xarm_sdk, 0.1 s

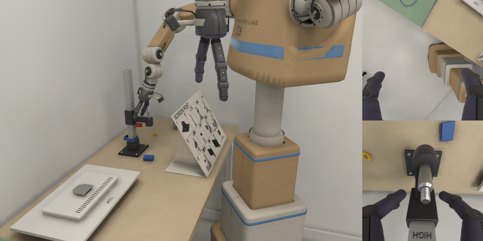R 422 -448 953, 32 -20 -93, 55 84 1, 56, tips 0 -36 146, 0 36 146. L 351 348 1290, 0 0 -100, 0 -100 0, 126, tips 0 75 146, 0 -74 147. Base. Camera 558 925 1447, -23 -91 -36, -97 25 -3
right.set_servo_cartesian([421.9, -447.8, 953.1, 179.6, 22.1, 146.7])
right.set_gripper_position(374)
right.move_thumb(0.0, -36.3, 145.8)
right.move_index(0.0, 35.8, 146.3)
left.set_servo_cartesian([350.9, 347.5, 1290.4, 180.0, 0.1, 0.0])
left.set_gripper_position(850)
left.move_thumb(0.0, 74.6, 146.0)
left.move_index(0.0, -74.1, 146.5)
base.move(0.0, 0.0, 0.0)

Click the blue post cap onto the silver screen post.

right.set_servo_cartesian([421.4, -447.2, 979.5, 179.7, 22.0, 146.7])
right.set_gripper_position(380)
right.move_thumb(0.0, -37.3, 145.7)
right.move_index(0.0, 36.2, 146.2)
left.set_servo_cartesian([350.7, 347.6, 1290.4, 179.9, 0.1, 0.0])
base.move(-0.1, -0.2, 0.0)
